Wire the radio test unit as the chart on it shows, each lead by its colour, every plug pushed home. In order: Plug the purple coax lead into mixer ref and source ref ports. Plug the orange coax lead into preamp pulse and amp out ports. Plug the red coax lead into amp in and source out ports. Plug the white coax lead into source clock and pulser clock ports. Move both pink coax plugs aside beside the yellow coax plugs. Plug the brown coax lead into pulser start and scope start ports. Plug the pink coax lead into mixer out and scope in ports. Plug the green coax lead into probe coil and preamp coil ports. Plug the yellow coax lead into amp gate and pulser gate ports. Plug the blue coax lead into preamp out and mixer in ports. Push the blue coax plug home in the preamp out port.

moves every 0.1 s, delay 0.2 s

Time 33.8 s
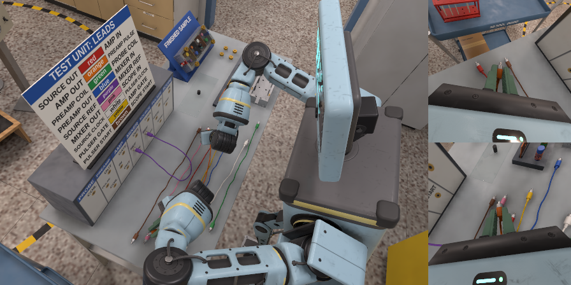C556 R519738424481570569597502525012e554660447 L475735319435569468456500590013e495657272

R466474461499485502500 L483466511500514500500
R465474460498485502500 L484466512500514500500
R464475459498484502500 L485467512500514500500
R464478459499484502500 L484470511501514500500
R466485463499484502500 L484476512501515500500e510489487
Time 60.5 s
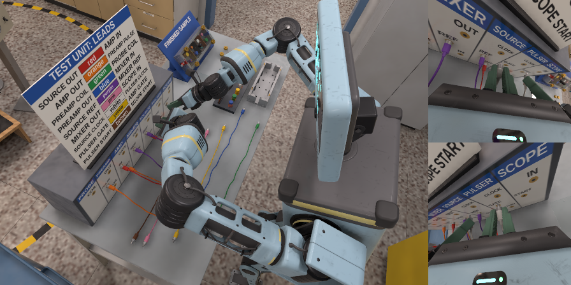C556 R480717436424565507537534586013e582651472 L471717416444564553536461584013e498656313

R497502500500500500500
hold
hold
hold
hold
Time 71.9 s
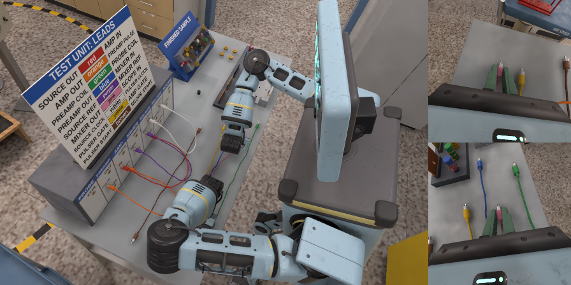C556 R556756433529569566592500461012e561676458 L506756315472569434408500539013e493676294

R501502500500500500500
hold
hold
hold
hold
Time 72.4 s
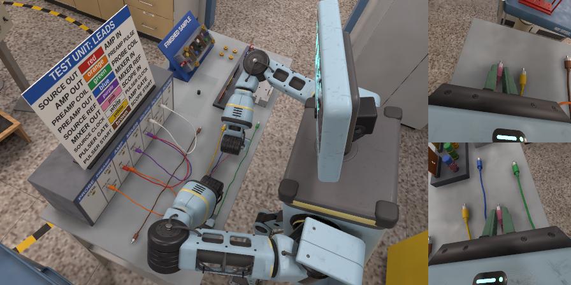C556 R556756433528569567592500461012e561676458 L506756315472569434408500539013e493676294

hold
hold
hold
hold
hold
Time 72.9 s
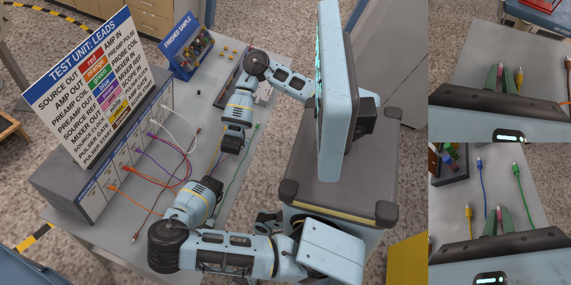C556 R556756433528569567592501461012e561676458 L506756315472569434408500539013e493676294

hold
hold
hold
hold
hold
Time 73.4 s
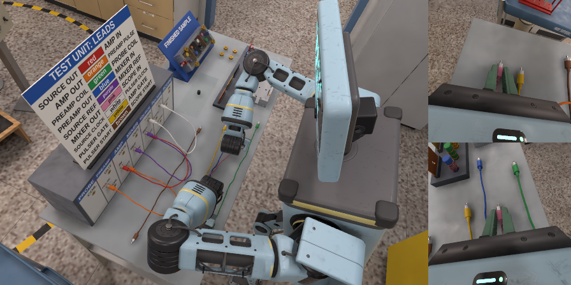C556 R556756433528569567592501461012e561676458 L506756315472569434408500539013e493676294

R500500500500500500500
hold
hold
hold
hold
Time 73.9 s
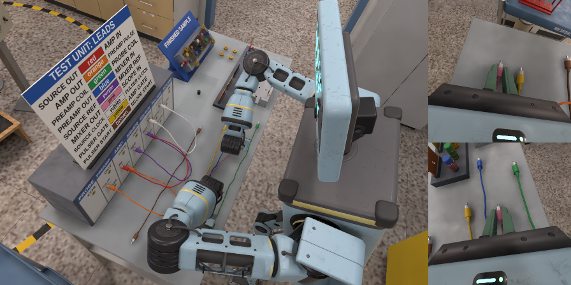C556 R556756433528569567592501461012e561676457 L506756315472569434408500539013e493676294

R500500500500500500515 L500500500500500500515
R500500500500500500510 L500500500500500500509
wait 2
R500493501 L500493499
R500481501 L500481498
R494470504499500500500 L493470497
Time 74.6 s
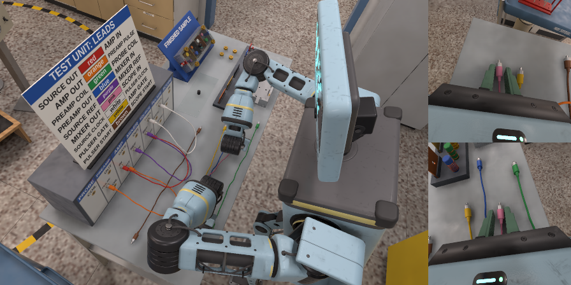C556 R556756433528569567592501461022e561676458 L506756315472569434408500539022e493676294

R484466507e502464501 L481466497e501467489
R472468510e499463495 L468469496e503461489
R462475511 L457478494e503471485
R458481511 L450483492e503483483
R458484512 L447485492500501500500e503488484
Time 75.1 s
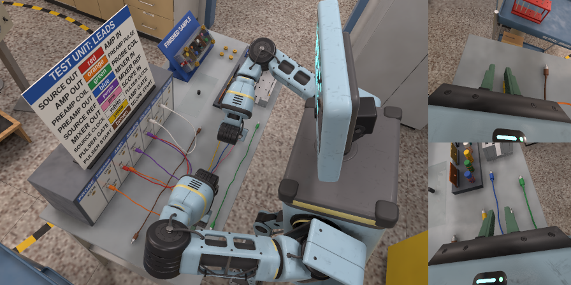C556 R549742436528569566592500461022e562662459 L498742314472570434408500539022e493662289

R459485512 L447485493500501500500
R459488511 L450489494
R461498509501499500478 L455499498500500500478
R466513506 L462513505
R474523504 L472522509
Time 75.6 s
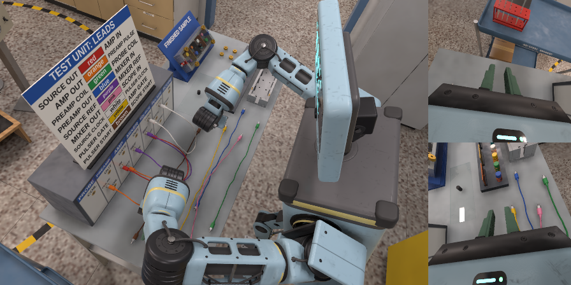C556 R527733443529570566592500460022e560658455 L471734311472570434408501539022e494656282

R481522503 L482521510
R489515501 L491514507500501501500
L498507503
R500502499
hold
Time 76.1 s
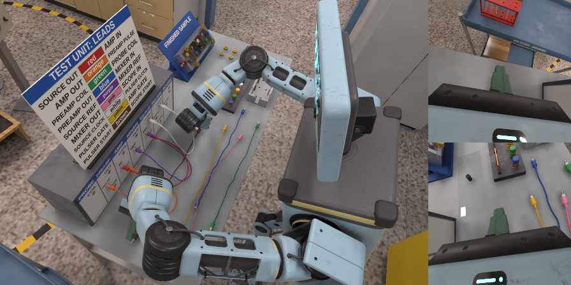C556 R515741445529569567592500461000e554665448 L458742315472570434408501539000e493663288

R500501500
hold
hold
hold
hold
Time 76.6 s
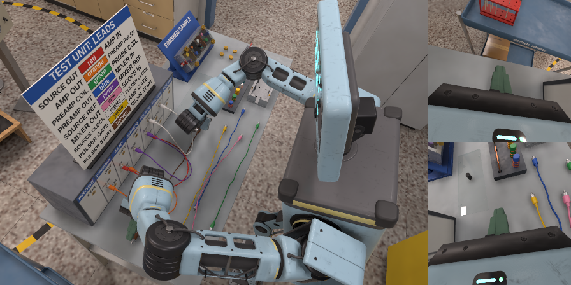C556 R514742445528569567592500461000e554666448 L458742315472569434408500540000e493663289

hold
R499504498 L500504501
R497509496499501500500 L500509501
R496516493 L502516503
R495520490500501500500 L503520506
R495519490 L503518508
R496513493500500500532 L503512507500500500532
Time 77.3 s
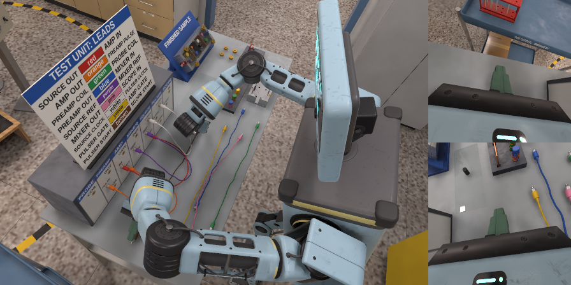C556 R513746443529570566592500460000e553668446 L458747316472570434408501540000e493666290

R498507496 L502506505
hold
hold
hold
hold
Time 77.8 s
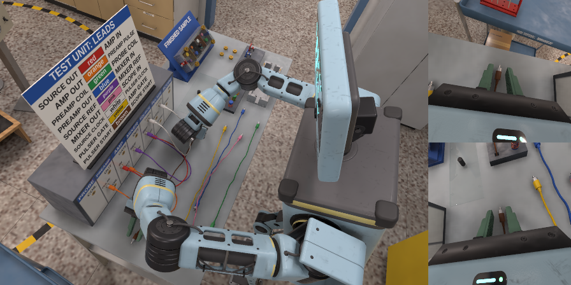C556 R512751440529569566592500460032e550673442 L459752318472569434408500540032e493670294

hold
R499503499 L500503501
R499506498 L500506502
R500509497 L501509502
R500509498 L501509501
R500508499 L501508500
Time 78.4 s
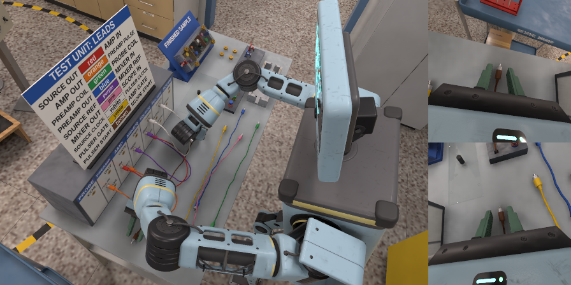C556 R511753440529569566592500460032e550674441 L460753319472569434408501540032e493671294

R499505499 L500505500
L500502500
R500501500
R500501500500500500468 L500500500500500500468
hold
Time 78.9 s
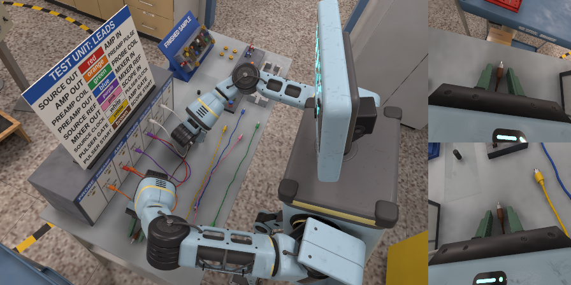C556 R511756439529569566592500460032e549677440 L460756319472569434408500540032e493673295

R500500500
hold
hold
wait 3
R507490497 L507491497
R515481494 L515483494
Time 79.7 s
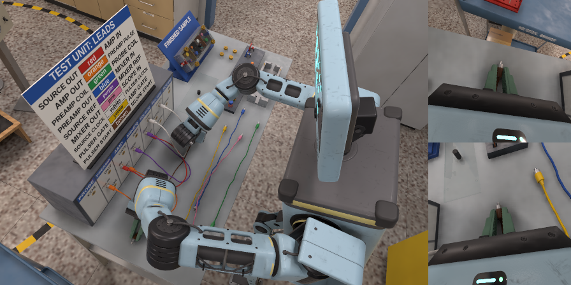C556 R511756439529569566592500460013e550677440 L460756319472570434408501540013e493673295

R525479490 L525480490
R534483487 L533483487e501482483
R537486487500500500500 L537484488500501500500
R534488489500498500500e507486511 L537485493500502500500
R524491494499494502500e506486509 L530486507501505500500
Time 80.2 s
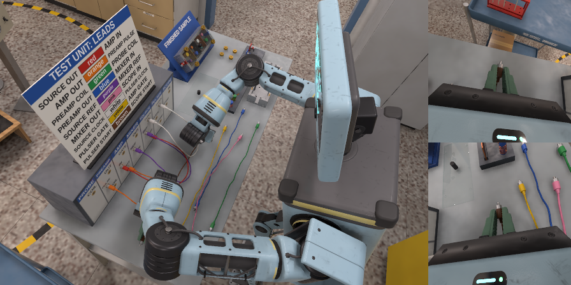C556 R521748435528570566592500460013e552670445 L470749315471570434408500540013e493666288

R511491500499491504500 L521485522502510501500
R499490506498487505500 L512484537502514501500
R491489511497484505500 L505483547503516501500
R488488512497482506500 L502483551504517502500
R488488511497482507500 L502483551504518502500
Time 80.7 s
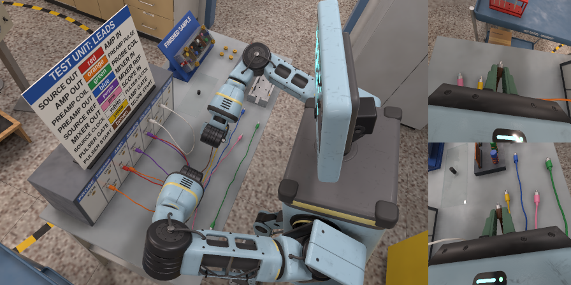C556 R531742433515572568596505473013e557662451 L483741321461571441415498553013e493660290

R488488511497482507500 L502483551504519502500
R488488511497482506500 L502482551505518502500
R487489511497483506500 L502481550505518501500e508486524
R487489511497483507500 L501480550504518502500
R487489511497482507500e530499527 L501481549504518502500
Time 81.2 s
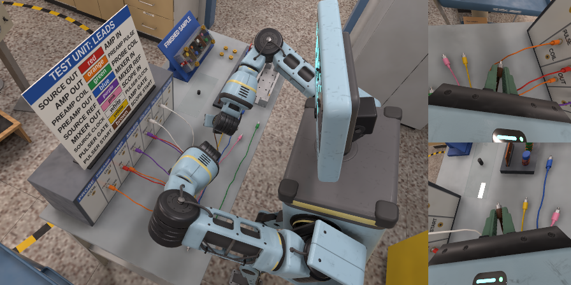C556 R525736439484575564599516506013e566654461 L486731348443573463437490577013e496654304

R488487511497482507500e534504529 L502482549504518502500
R489488512497482507500 L502482550505518502500
R489488511498482507500e536505524 L502482551505518502500
R489487510497482507500e539510523 L502481551504518502500
R489487509497482507500e539510521 L502481551504518502500
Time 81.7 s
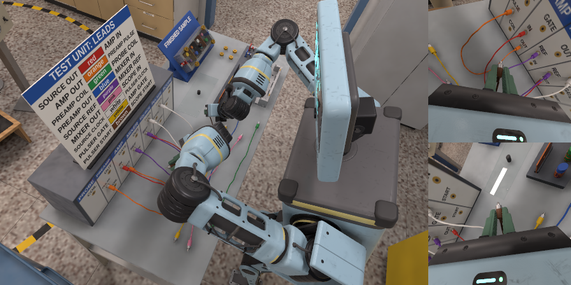C556 R518730445456575550589529536013e582653473 L487721375433573489466482592013e501648315

R488489508497482507500e535509516 L502482551505519501500
R487491506497483506500e533515515 L501483548505518501500
R480492505497483507500 L495483544505518502500
R476502503497482507500 L490492539504518502500
R470505499497482507500e503515502 L483497534504518502500
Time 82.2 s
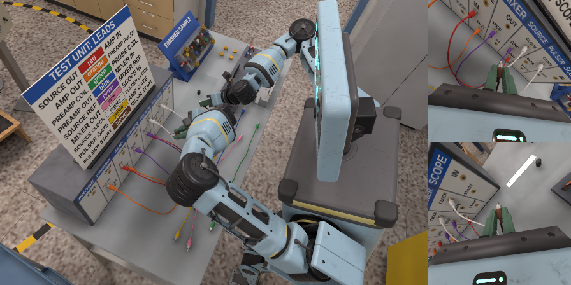C556 R512723450434569528568541560013e602658483 L489711402432571518499474597013e505646323

R467509496497483506500e496516501 L479503529505518502500
R466511494497484506500e488512498 L477510524504516501500
R469511493498487505500e484511496 L480517521503513501500
R476508495499492503500e486511496 L486523518503508501500
R484506497499497501500e489509497 L493532516501504500500
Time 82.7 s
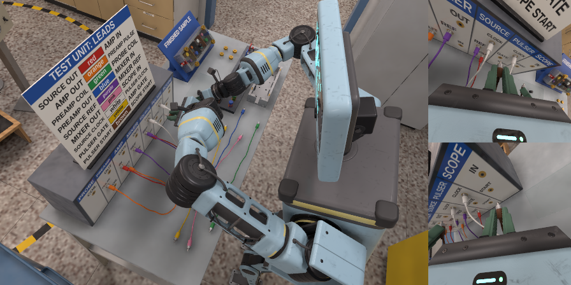C556 R496726450421561502541551576013e603665484 L481711420440567544530468590013e504651324

R490506499499499501500 L497538514
R492505500 L499537513
R492503500 L500535513
R492503500 L501534512
R492504501 L502534512
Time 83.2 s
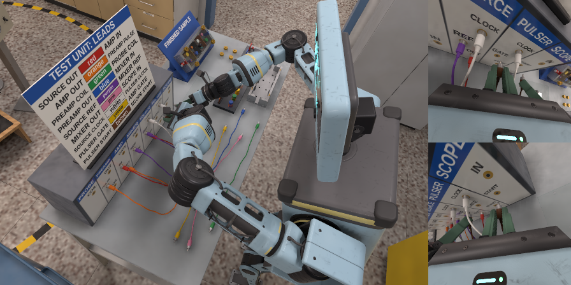C556 R488730449419559495533553578013e597670483 L477726430443566550537467587013e504664330

R493504502 L501531511
R495503501 L501523508
R497502501 L500515505
hold
L500502500
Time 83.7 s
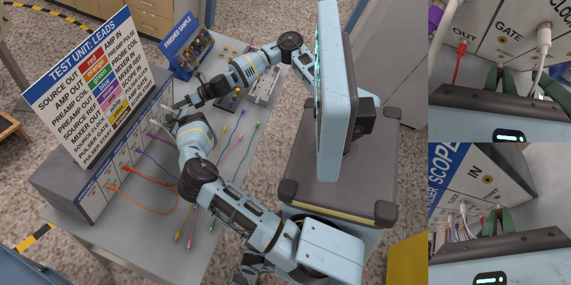C556 R484732450419559495533553578013e594670481 L478743436443566550537467587013e509676337

hold
hold
hold
hold
R497500500 L498502502
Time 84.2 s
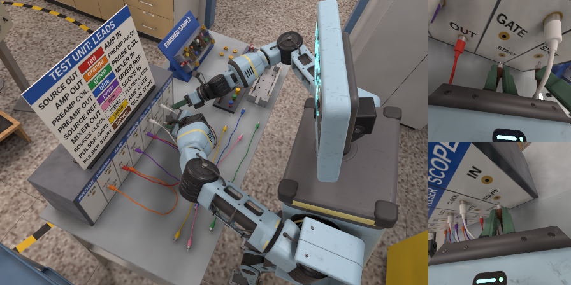C556 R484732450419559495533553578013e593671481 L478745436443566550537467587013e510678338

R495501501 L495503504
R495501501 L494503504
R496501502 L494501503
R495500502 L493500502
R493500503 L492499503
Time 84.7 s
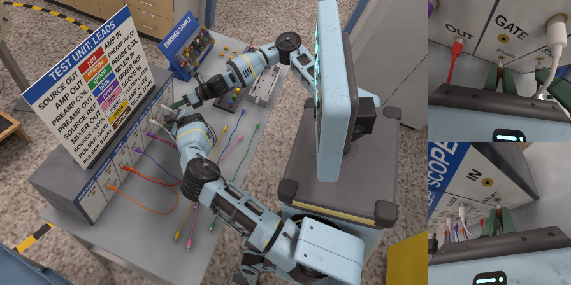C556 R482732450419559495533553578013e592671481 L476746437443566550537467587013e511679339

R490499504 L491500504501500500500
R489500505 L490500504
R487500506 L487500505
R485499507 L485500506
R487499506 L487500505
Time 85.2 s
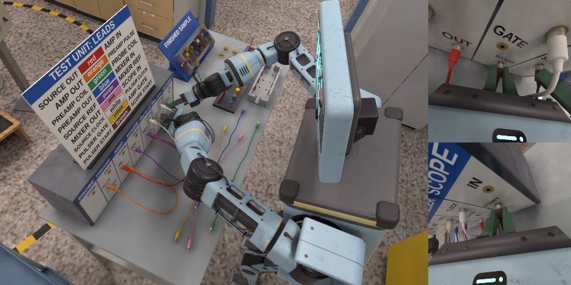C556 R479732451420559494533553578013e589669479 L473745439443566550537466587013e512680340

R489499505
R492499504 L493501503
R495499502 L497501502
R495499502 L497501501
R495499502
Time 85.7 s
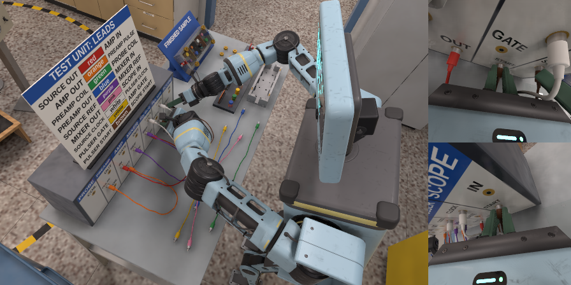C556 R478732451420560494534553578013e588668479 L472745439444566550537466587013e513681341

hold
hold
R498499501 L499501501
R501499500 L501501501
L502501501
hold
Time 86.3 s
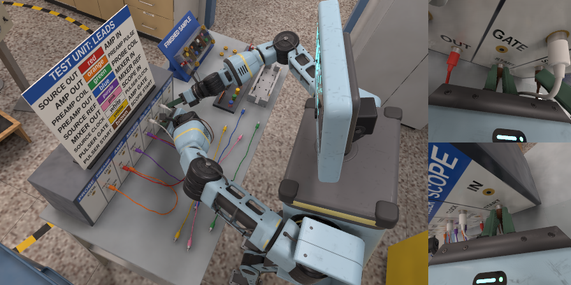C556 R478732451420559494534553578013e589669479 L472745439443565550537466586013e512680341

R501499499500500500500
hold
hold
L500500500500500500500
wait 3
R501499500500500500514 L501500500500500500515
R501499500500500500509 L501500500500500500509
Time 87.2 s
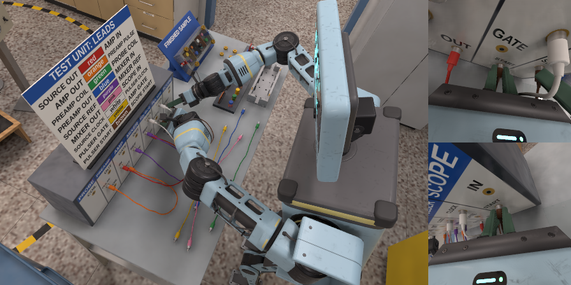C556 R478732451419559495534553578013e589670479 L472745439443565550537466587013e512680341

hold
R501500500
hold
R503499500 L503497498
R507497500 L508492495
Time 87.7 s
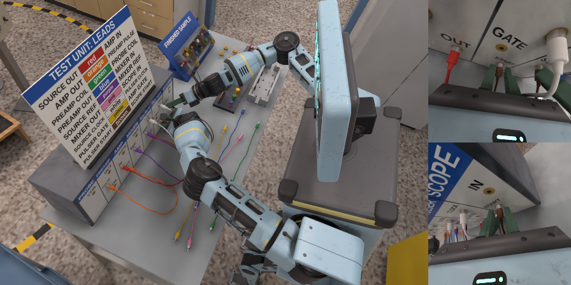C556 R479732451419559495534553578022e590670479 L473745439443565550537466587022e512680341

R513492500 L514482490
R518488500 L517473484
R522485500 L518463480
R525486499 L517456478
R526488499500501500500 L516456475499499499500
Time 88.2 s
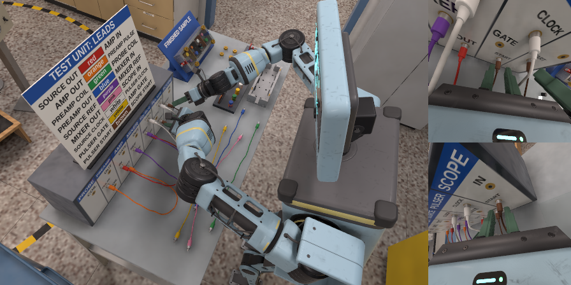C556 R485728451419559495534553578022e595668482 L479737434443565550537466586022e508673336

R526491499500502499500 L515461472499498499500
R525494498501505498500 L512471469498495499500
R524496497501508497510e511496502 L508480466498492499510
R523500496502511495500e503497500 L506492462497488499500
R522503496502514494500e497499499 L506501459496485499500
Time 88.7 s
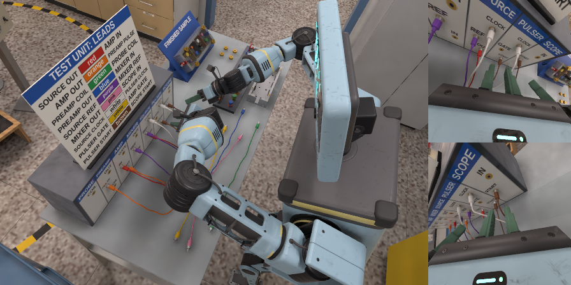C556 R499723450420560500539552576023e607667485 L486717419441566546532467589022e502656323

R523507495502517494500 L506510457496483498500
R524507494503518494500 L506511455496482498500
R524507494503518493500 L507512454495481498500e499496494
R523506495503517493500 L509513453495481498500
R523506496503517493500 L510513454495481498500
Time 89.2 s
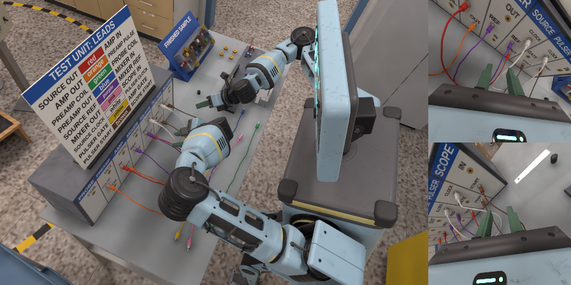C556 R511725447430568524564543563032e605667485 L489719396433570524505472596032e500652316

R523507495503518493500 L509512455495481498500
R523507493503518493500 L508512455495481498500
R523508492503518493500 L508513455496481498500
R523507492503518493500e470500485 L509513455496481498500
R523506492503518493500 L510512454495482498500
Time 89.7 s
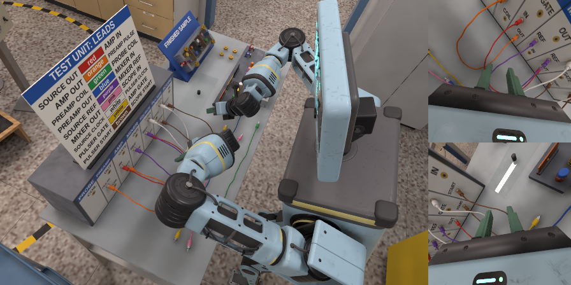C556 R524728444451574546586532541032e593666481 L493726372432573495472480594032e499653313

R524506493503518493500 L510512455495482498500e498498491
R524507493503518493500e474496482 L509512456495482498500e500493493
R524509493503518493500e474488480 L509511458496481498500e498499491
R524510494503517493500e476486480 L510511459496482498500
R523510494503518493500e478487480 L509510461495482498500
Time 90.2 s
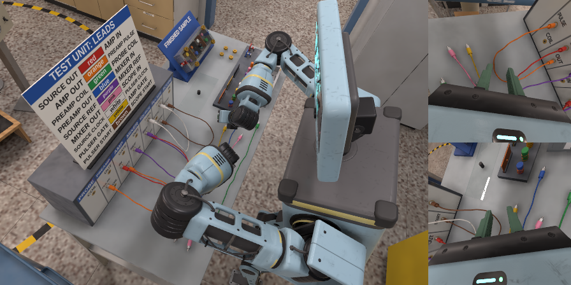C556 R537732439479575562598519511032e579666473 L497732348440573467442489581032e497654308

R523511494503518493500e479489479 L510512463495482498500e497506489
R522511494503518493500e480490479 L510512463496482498500e499499491
R522511494502518493500e484495483 L512512463496482498500e498501489
R520510494502516494500e489504489 L511510466496483498500
R517508494502514494500 L509509471497486499500
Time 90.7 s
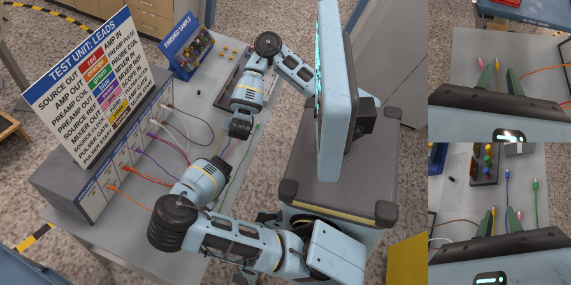C556 R549738436510573568598507479032e567660463 L502738327457571444418496558032e495657301

R512506495502510496500 L506507480498490499500
R508505496501506497500 L505506488498493499500
R504503498500503499500 L503503494
hold
hold
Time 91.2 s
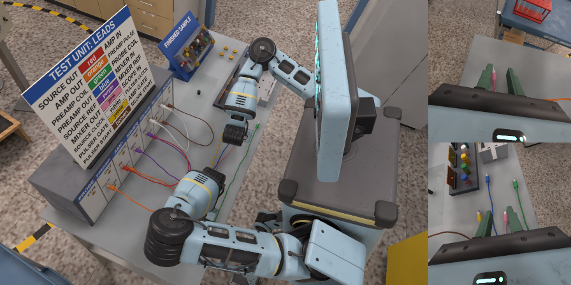C556 R556741433528569566592500461032e563664459 L505742315471569434408500540032e494660295

R501503500500501500500 L501502501500498500500
R502506499500502500500 L501505500500496500500
R504511499500505500500 L502510500500492500500
R505515499500507500500 L503515499500489500500
R504520500500507500500 L503520499500488500500
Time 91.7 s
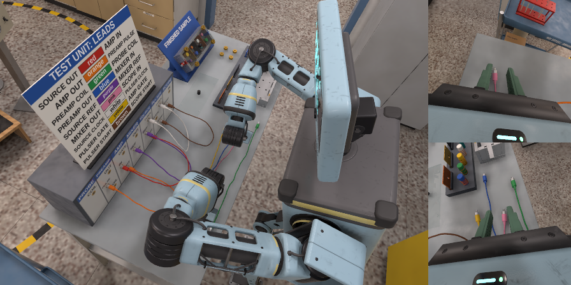C556 R556743433530569566591500458032e562665459 L506744315474569432407500536032e493661295

R504522500500506500500 L501521499500490500500
R502521500 L501520500500494500500
R500517500 L501517501
R500512500 L501512501
R500506501 L500507500
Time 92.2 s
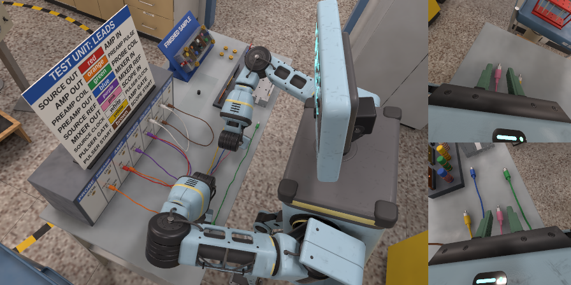C556 R558754433537569562586500449032e562673459 L507754315486569429402500520032e493669296

R500503501
R500501500 L500501500
R500501500499500500468 L500501500500500500468
hold
R500501500500500500500
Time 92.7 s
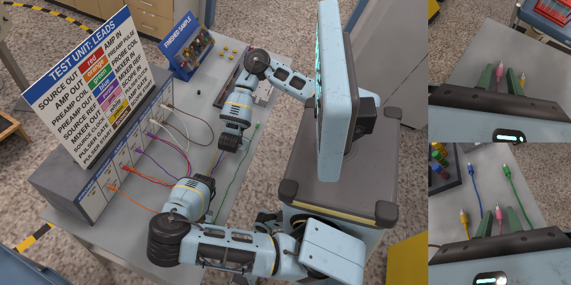C556 R558756433536569562586500449031e561675458 L507756315486569429402500520032e493672296

L498501500501500500500
hold
hold
hold
hold
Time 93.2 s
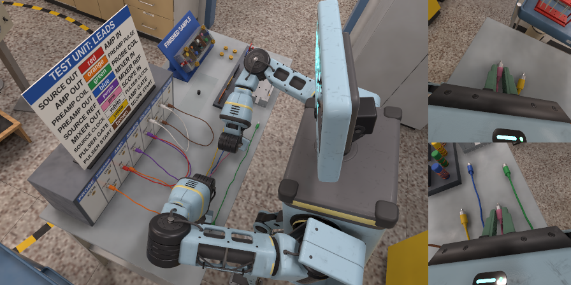C556 R558756433537569562586500449013e561675458 L507756315486569429402500520013e493672296

hold
hold
R499496500500498500500 L499496501500503500500
R498489500500494500500 L499490501500506500500
R496479500500489500500 L498479503500511500500
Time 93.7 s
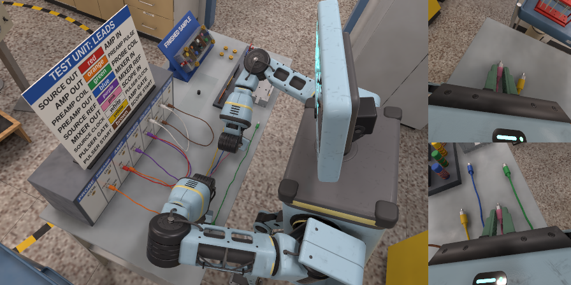C556 R558756433536569562586500450013e561675458 L507756315486569429402500520013e493672296

R494472500500486500500 L496471505500516500500
R489470504500483500500e502472500 L492469514500518500500
R484472510500482500500 L488472522500519500500
R479474515500481499500 L484475529499519500500
R476476517500481499500 L482478532500519500500e506479517
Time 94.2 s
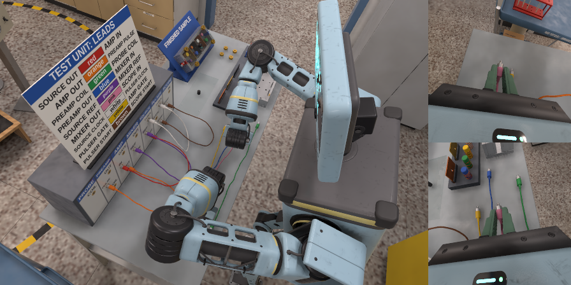C556 R554743434520569569596500472013e562666458 L505744319468569435410500544013e493663297

R474476517501482500500 L482477533500520500500
R473476517500482501500 L482476533500520501500
R474477516500481500500 L482476534500519501500
R476478515500481500500 L481476535500520500500
R475478514500481500500 L480476536500520500500
